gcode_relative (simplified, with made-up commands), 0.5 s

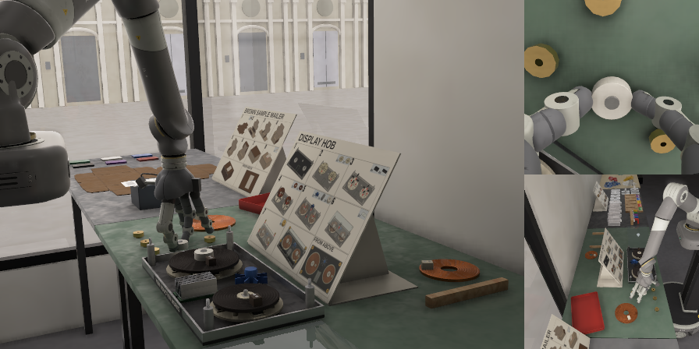R 410 372 873, 0 0 -100, 65 76 0, 33, tips 0 -29 175, 30 94 176, 0 28 177, -30 105 172. Base. Camera 143 -1006 1292, 33 93 -19, 94 -34 -4

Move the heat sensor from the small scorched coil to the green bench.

G91 G1 X0.0 Y0.0 Z0.0 A0.0 B0.0 C0.0 S49.7
M100 (thumb) 0.0 -19.0 3.3
M100 (index) 0.0 12.0 -5.4
M100 (middle) 0.0 24.5 5.4
M100 (ring) 0.0 5.7 -4.6
